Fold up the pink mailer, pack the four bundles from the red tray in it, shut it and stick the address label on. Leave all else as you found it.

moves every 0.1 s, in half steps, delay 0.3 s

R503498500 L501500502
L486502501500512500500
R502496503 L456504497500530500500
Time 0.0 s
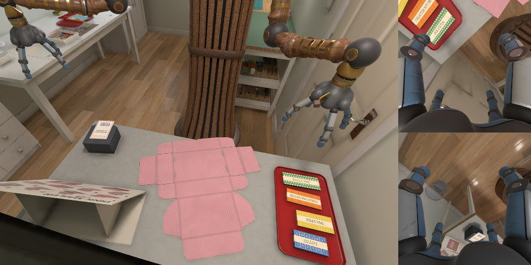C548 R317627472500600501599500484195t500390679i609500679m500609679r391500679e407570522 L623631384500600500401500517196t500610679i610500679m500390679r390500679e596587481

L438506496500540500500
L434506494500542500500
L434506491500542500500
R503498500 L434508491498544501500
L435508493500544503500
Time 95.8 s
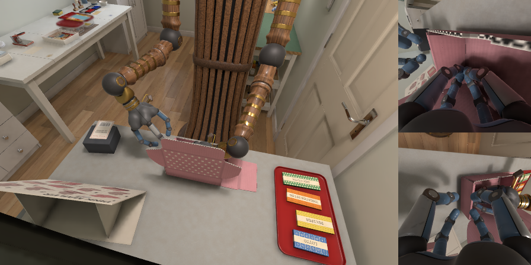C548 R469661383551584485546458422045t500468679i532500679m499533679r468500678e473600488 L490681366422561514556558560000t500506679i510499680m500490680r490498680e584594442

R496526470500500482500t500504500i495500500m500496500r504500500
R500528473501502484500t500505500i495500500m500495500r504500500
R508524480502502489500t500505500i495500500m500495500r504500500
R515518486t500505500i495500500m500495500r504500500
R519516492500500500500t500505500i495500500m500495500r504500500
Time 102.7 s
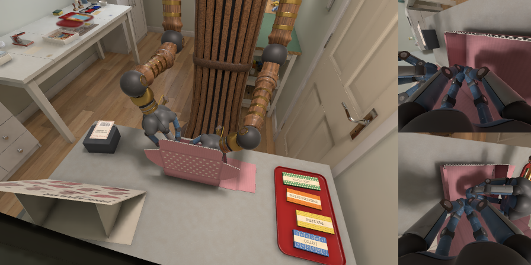C548 R485652369539591489549469419000t500491680i508500679m499509680r490499679e477598479 L503665365426566513560556557000t500507679i510499680m500491680r490499680e590598451

L599440493485508477500
L604456490484514481500
L610474486481522490500
L614494479479530498500
L616510477478534503500
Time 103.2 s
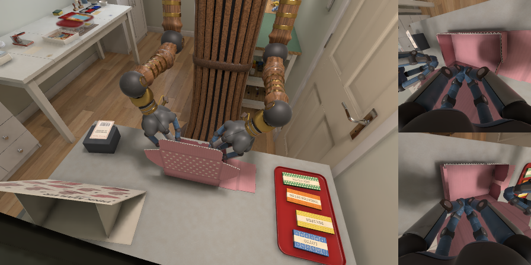C548 R484652369539591489549469419000t500491680i508500679m499509680r490499679e477598479 L530650362441581506574551544000t500507679i510499680m500491680r490499680e593599459

L616514477479536505500
L606514481480534504500
L565508490488522503500
L522502499496508499500
hold
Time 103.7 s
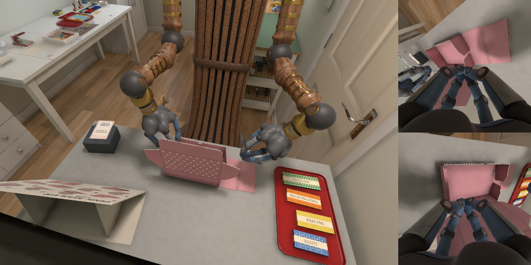C548 R484652369539591489549469419000t500491680i508500679m499509680r490499679e477598479 L561651356441580507581558510000t500507679i510499680m500491680r490499680e598599455

hold
hold
hold
L500500500
hold
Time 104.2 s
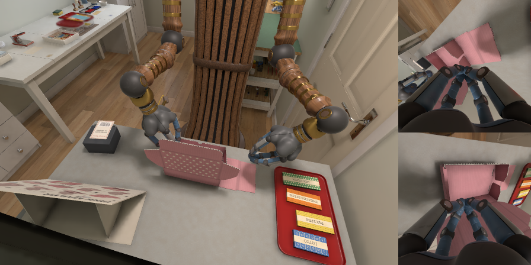C548 R484652369539591489549469419000t500491680i508500679m499509680r490499679e477598479 L563651356442581508581558506000t500507679i510499680m500491680r490499680e598598454

hold
hold
R537520490503500514500
R573542480506500525500
R575556480506500525500
R554564484502502520500
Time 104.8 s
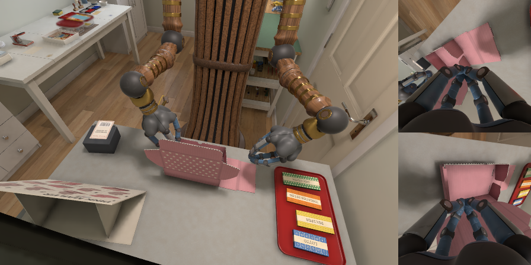C548 R485653369538592489549470418000t500491680i508500679m499509680r490499679e478598478 L563652355442581508581558506000t500507679i510499680m500491680r490499680e598598454

R539572490501500512500
R529572494500500508500
R518566498
R505558503
R499548504e509498494
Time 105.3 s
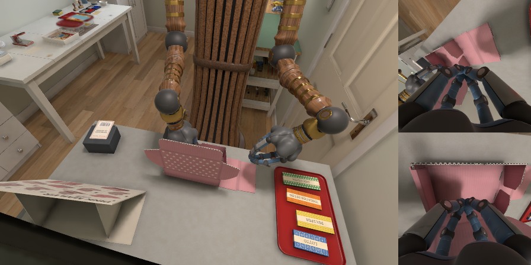C548 R500671364521598494554483417000t500491680i508500679m499509680r490499679e482597473 L564652355442581508581558506000t500507679i510499680m500491680r490499680e598598454

R498538502
R501528504
R501528504
hold
Rt500531477
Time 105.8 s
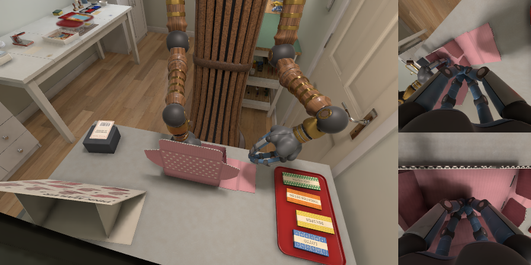C548 R502681364520598493554483417000t500492679i508501679m499509680r490500679e483596471 L563651356442581508581558506000t500507679i510499680m500491680r490499680e598598454

Lt500476484i462501472m500536474r535501474
Lt500475484i469500480m500533477r529500481
Lt500469482i482499491m500517491r517499492
Lt500464480i506497504m499497502r499498502
Lt500469483i519497507m499487505r483499508
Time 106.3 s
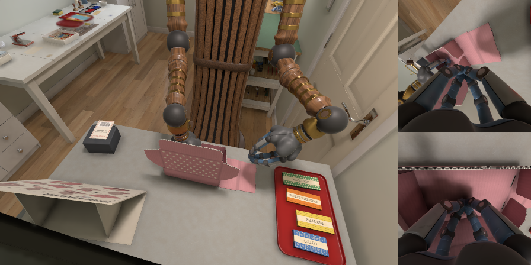C548 R502681364519598493554484417000t500492679i508501679m498509680r490500679e484596471 L563652356442581508581558506000t500507679i511499681m500491681r489499680e598598453

Li513500505m499488504r486502506
Lt500483487i514500505m500494502r485501505
Lt500497498
Lt500501501i498501497m500506496r503500496
Lt500506504i494503483m500505483r504502483
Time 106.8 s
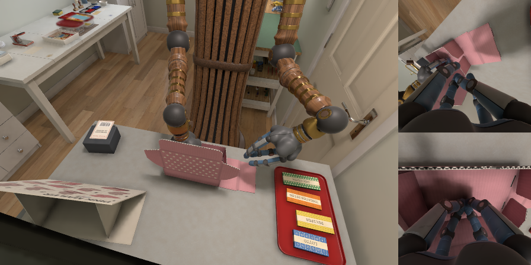C548 R502681364519598493554484417000t500492679i508501679m498509680r490500679e484596471 L563652356442581508581558506000t500478665i527495688m499471688r473497688e598598453

Lt500512508i500504459m501500461r500503461
Lt500516510i507504451m501497450r493503452
Lt500522513i513502466m501498457r488502467
Lt500516509i511501483m500499478
Lt500507504i505500494m500494497r494500497
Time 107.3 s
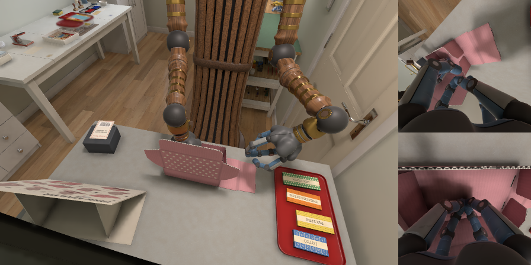C548 R502681364519598493554484417000t500492679i508501679m498509680r490500679e484596471 L563652356442581508581558506000t500484669i523499650m500468658r477499651e598598453

Li503500497m500497497r496500496
L504506499r497500496
L531534491
L556562484
L560576483495496505500
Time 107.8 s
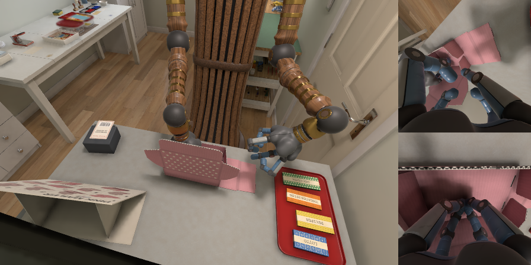C548 R502681364519598493554484417000t500492679i508501679m498509680r490500679e484596471 L564652355442581508581558506015t500500679i534500633m500466633r466500633e598598453

L550580487490492510500
L534582495486490513500
L518578498485488514500
L507568503490490508500
L497556505495494503500
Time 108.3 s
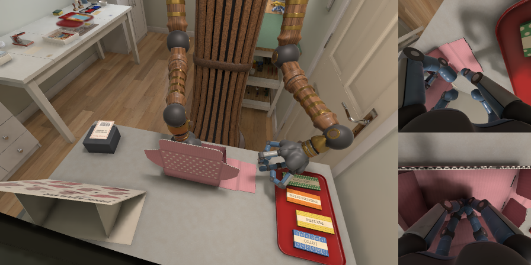C548 R502681364519598493554484417000t500492679i508501679m498509680r490500679e484596471 L577672352435576501576565506015t500500679i534500633m500466632r465500633e602597450

L491532504
L485510505
L481500508
L481500508t500503501
Lt500502501
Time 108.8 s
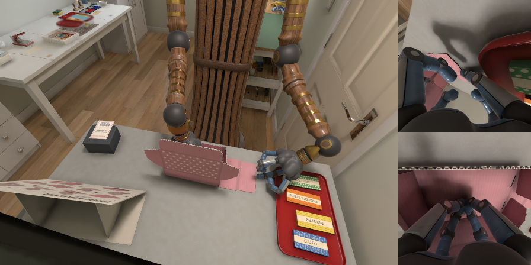C548 R502681364519598493554484417000t500492679i508501679m498509680r490500679e484596471 L576684352432573495573568506013t500498678i534500633m500466632r465500633e602597451

hold
hold
L485498505
L485490505
L485486507
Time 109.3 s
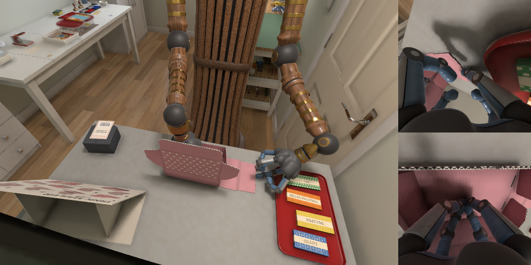C548 R502681364519598493554484417000t500492679i508501679m498509680r490500679e484596471 L576683352433574494573568506015t500500679i534500633m500466632r465500633e601598452

R501528504 L485484507t500496498
L481472508t500493496
L475460509t500491495
L468458511t500489494
L466464512502504502500
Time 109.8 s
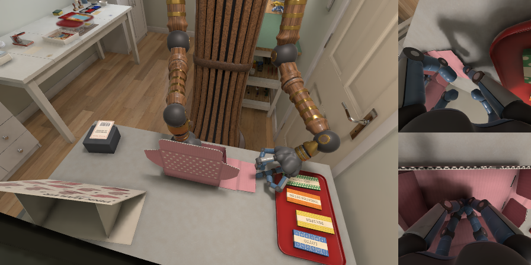C548 R502681364519598493554484417000t500492679i508501679m498509680r490500679e484596471 L575678352433574493574567506022t500508683i534500633m500466632r465500633e601598455

L487480505501514496500t500493496
L513496495502522489500t500498499
L526506488500524484500t500502502
L524514489499522478500t500504503
L523522491498520474500
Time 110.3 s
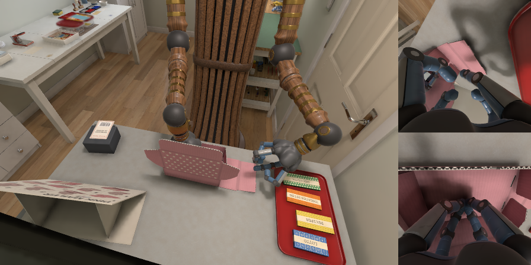C548 R502681364519598493554483417000t500492679i508502679m498509680r490500679e484596471 L572671353436577500577564499010t500495676i534500633m500466632r465500633e600598454

L517524494498516474500
L509514496498510482500t500501500
hold
hold
hold
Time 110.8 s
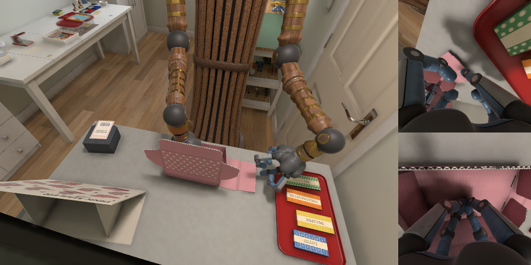C548 R502681364519598493554484417000t500492679i508502679m498509680r490500679e484596471 L579676351453588508587547485014t500499679i534500633m500466632r465500633e601597447

L495524507497502486500
L492544512495506477500
L483534514496504482500
L475512509499502496500
L481500506503500512500
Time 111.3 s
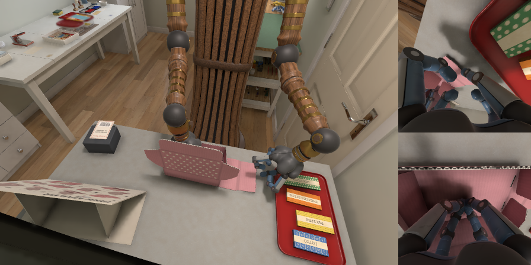C548 R502681364519598493554484417000t500492679i508502679m498509680r490500679e484596471 L579681353462592507590539482015t500500679i534500633m500466632r465500633e599597449

L491492504506500527500
L493486504508500535500
L489480505508500535500
L479478507508500535500t500495498
L467478509508500535500t500494497
